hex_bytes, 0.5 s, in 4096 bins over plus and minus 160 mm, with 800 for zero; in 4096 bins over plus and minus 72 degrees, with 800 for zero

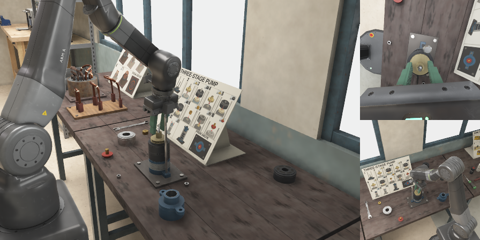R -73 441 1032, -13 98 13, 70 0 71, 34. Base. Camera 606, 0 37 93, 100 0 0

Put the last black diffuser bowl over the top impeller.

8D280E34A800800800B20800800800
